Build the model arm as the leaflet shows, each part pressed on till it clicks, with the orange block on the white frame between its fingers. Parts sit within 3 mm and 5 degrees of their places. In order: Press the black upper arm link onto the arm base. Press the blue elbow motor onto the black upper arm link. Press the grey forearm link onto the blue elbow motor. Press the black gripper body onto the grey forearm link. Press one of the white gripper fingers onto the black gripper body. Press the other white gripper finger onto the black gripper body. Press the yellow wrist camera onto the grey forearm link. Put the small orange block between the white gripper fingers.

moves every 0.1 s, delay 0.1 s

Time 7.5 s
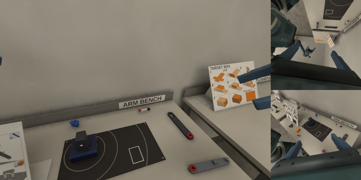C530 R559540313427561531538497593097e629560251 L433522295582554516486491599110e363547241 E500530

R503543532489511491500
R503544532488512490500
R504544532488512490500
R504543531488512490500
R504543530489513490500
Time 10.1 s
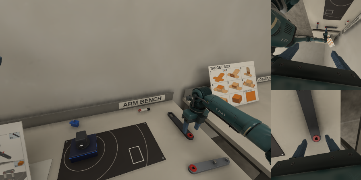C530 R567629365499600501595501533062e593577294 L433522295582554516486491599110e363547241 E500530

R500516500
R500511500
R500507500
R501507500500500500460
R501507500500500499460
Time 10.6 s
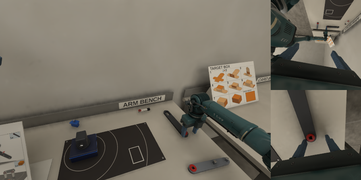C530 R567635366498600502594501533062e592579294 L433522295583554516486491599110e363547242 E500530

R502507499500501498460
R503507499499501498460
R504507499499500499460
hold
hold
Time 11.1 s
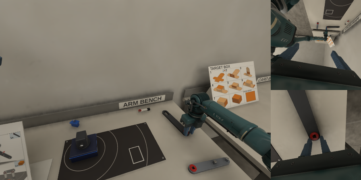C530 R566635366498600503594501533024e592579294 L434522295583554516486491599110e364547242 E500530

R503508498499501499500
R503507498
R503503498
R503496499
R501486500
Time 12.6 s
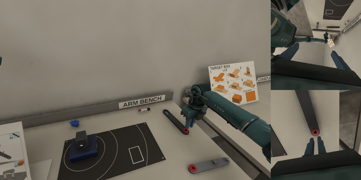C530 R565624369499600503593500536017e591574297 L433522295582554516486491599110e363547241 E500530

R497499508500497499536
hold
R500500500
hold
R500502501
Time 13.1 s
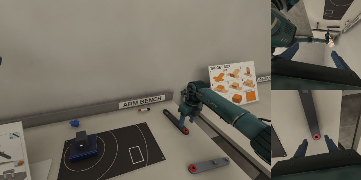C530 R564624373499600502591500540062e586572300 L433522295582554516486491599110e363547241 E500530

R500511501
R500520501
R501524500
R500522500
R500517500
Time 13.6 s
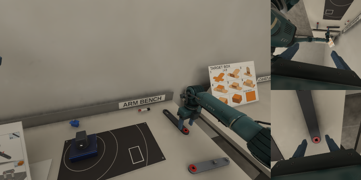C530 R564631374499600502592500540062e584574300 L433522295582554516486491599110e363547241 E500530

R500512500
R500507500
hold
hold
R500500500500500501460
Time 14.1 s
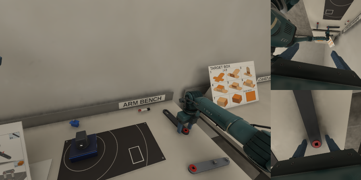C530 R564637374499600502591500540062e583576300 L433522295582554516486491599110e363547241 E500530

R500500500500500501460
R501500500500500500460
R500500500500500500460
R500500500500500500460
R500500500500500500490
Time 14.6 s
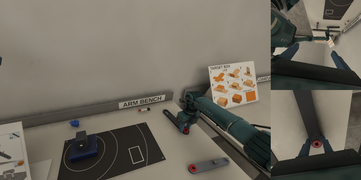C530 R564637374499600502591500540037e583576300 L433522295582554516486491599110e363547241 E500530

R500499500500500500490
R500495500500500500490
R500488500
R500481500
R500478500
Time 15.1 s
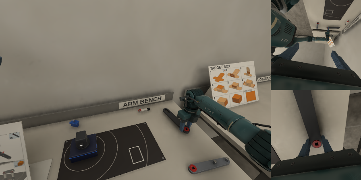C530 R564633374499600502591500541037e584575300 L433522295582554516486491599110e363547241 E500530

R500485500
R500494500
hold
hold
R498491500502500500500
R496483500504499500500
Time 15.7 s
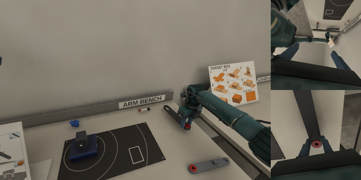C530 R564628373499600502591500540037e585573300 L433522295582554516486491599110e363547241 E500530

R494484500508498501500
R492490500512496503500
R491492501515495504500
R489491501517495504500
R488490500518494505500
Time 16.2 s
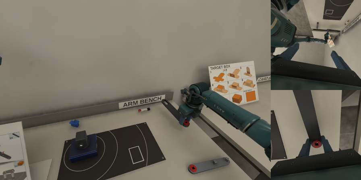C530 R560621373495598520589496545037e594574294 L433522295583554516486491599110e363547241 E500530

R488490500517494506500e518512480
R488490500517494506500
R487491500517494506500
R486490499516493507500
R486489498516492508500
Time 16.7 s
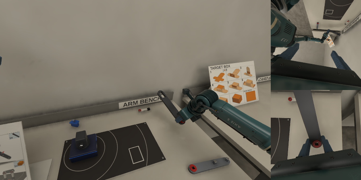C530 R553615373482585549585489552037e604579284 L433522295583554516486491599110e363547241 E500530

R485489498516492508500
R485489498515492509500
R484488497514492509500
R483487496514492510500
R483487496514491510500
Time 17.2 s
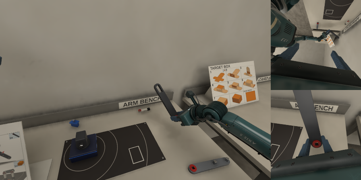C530 R545609371461564566578486561037e610583274 L433522295583554516486491599110e363547242 E500530

R482487495514491510500
R481486494513490511500
R479486493512490511500
R478485492511490512500
R476483491510489513500
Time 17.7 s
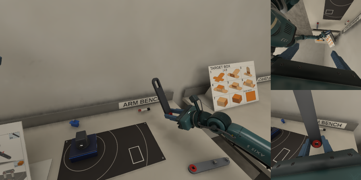C530 R535602368439537570570484570037e612586269 L433522295583554516486491599110e363547242 E500530

R475481491509490513500
R472479490508490514500
R467476488506491515500
R463473488504492517500
R460469490500495517500
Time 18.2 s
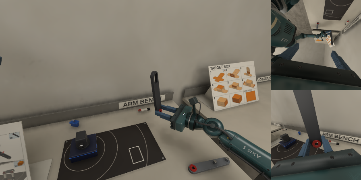C530 R520591363421509561560490580037e607592268 L433522295582554516486491599110e363547242 E500530

R459467493497497517500
R467470500496500514500
R476476506495502510500
R480478508495503508500
R479482506495504509500e508445537
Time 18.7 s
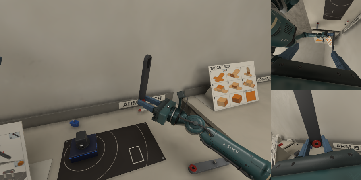C530 R502575361419489558557510582037e600593277 L433522295582554516486491599110e363547242 E500530

R475493502493507509500e493463530
R468505497491509509500
R465515488491512509500
R466522479490513508500
R467526473490514508500
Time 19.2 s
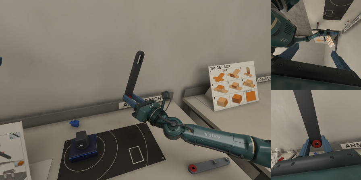C530 R487574360430485570564531570037e594578293 L433522295582554516486491599110e363547241 E500530

R468528471490514507500
R468529470491514506500
R469528470493513505500
R469529469494512504500e450530488
R469529469494510503500
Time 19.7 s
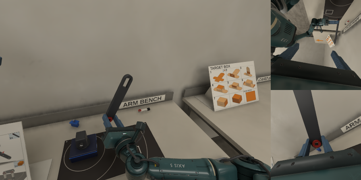C530 R469589344452492587574550545037e571595292 L433522295582554516486491599110e363547241 E500530

R468529469495509503500
R467529470496508502500
R467528470497506501500
R468526472498504501500
R470524477499502500500
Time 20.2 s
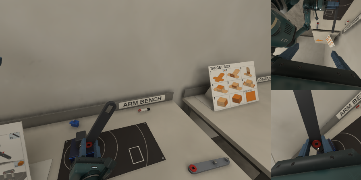C530 R452605328468498595577557528037e545607281 L433522295582554516486491599110e363547241 E500530

R473521484499501500500
R481513498
R488506510
R495502511
hold
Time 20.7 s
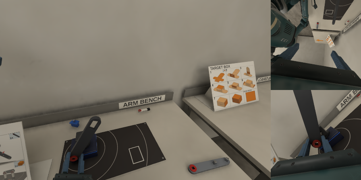C530 R440614323470499595578558525037e531608274 L433522295582554516486491599110e363547241 E500530

R500500500
hold
hold
R508500507
R515499514
R512499516501499500500
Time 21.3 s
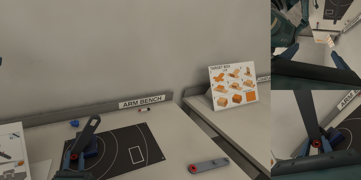C530 R440614325470499595578558525037e532608275 L433522295583554516486491599110e363547241 E500530

R505500513e505495510
R501500509e500496507
R499500506
R498500504
R498500504
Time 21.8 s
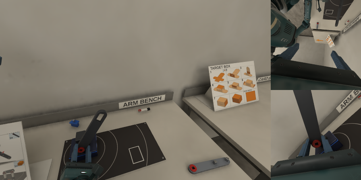C530 R443614331469498595577558526037e535606279 L433522295583554516486491599110e363547241 E500530

R499500504
R499500504
R499500503
hold
hold
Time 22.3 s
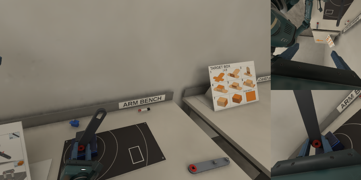C530 R443614333469498595577558526037e534606279 L433522295582554516486491599110e363547241 E500530

hold
R500500501
R499500503
R499500504
R498500505
R498500505
